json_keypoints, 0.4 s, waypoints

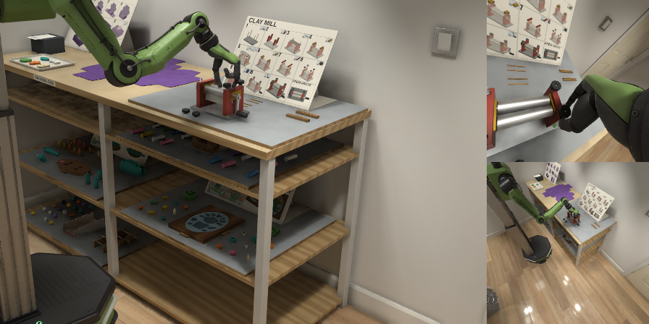R 570 -334 131, 0 0 -100, 82 -58 0, 17, tips 15 24 124, 15 69 126, 7 44 74, -10 40 66. Base. Camera -656 -1830 652, 61 70 -38, 76 -65 3
{"arm": {"points": [570.3, -333.8, 251.4, 555.2, -322.9, 131.4, 585.6, -344.3, 131.4], "thumb": [14.7, 24.2, 124.3], "index": [15.0, 69.2, 125.8], "middle": [6.7, 43.7, 73.6], "ring": [-9.8, 40.4, 66.0]}, "base": [0.0, 0.0, 0.000]}

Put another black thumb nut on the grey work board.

{"arm": {"points": [570.4, -333.6, 251.5, 562.3, -327.8, 131.5, 578.6, -339.4, 131.5], "thumb": [14.7, 29.1, 124.3], "index": [14.9, 64.6, 125.0], "middle": [6.7, 43.7, 73.7], "ring": [-9.8, 40.4, 66.1]}}
